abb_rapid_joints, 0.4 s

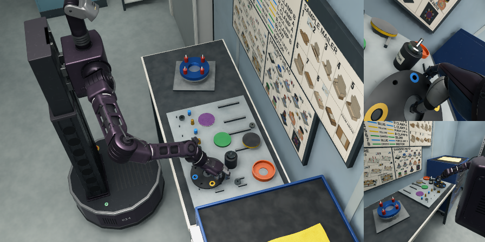R joints 21 89 -51 99 -147 37 -99, 430 -508 41, 12 -4 -99, 83 -54 12, 66, tips 12 0 105, 20 79 105, 5 78 105, -9 34 55, -18 33 49. Torso joints 581. Base. Camera 129 -1400 1577, 12 61 -78, 96 -28 -7
MoveAbsJ [20.5,89.4,-50.7,98.9,-147.4,36.5,-99.4], vmax, fine, tool0;
g_MoveTo 66.2;
Set_thumb [12.4,-0.2,104.7];
Set_index [19.9,78.8,105.2];
Set_middle [5.1,78.4,105.2];
Set_ring [-8.6,33.7,55.4];
Set_little [-18.3,33.5,49.1];
Set_torso [580.8];
Set_base [0.0,0.0,0.0];

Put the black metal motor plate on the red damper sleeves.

MoveAbsJ [17.4,91.4,-52.0,101.6,-166.2,34.5,-79.5], vmax, fine, tool0;
Set_thumb [12.5,-0.2,104.7];
Set_index [19.9,78.6,105.2];
Set_ring [-8.7,33.3,56.0];
Set_little [-18.1,33.5,49.2];
Set_torso [574.2];
Set_base [-0.2,-0.1,0.0];
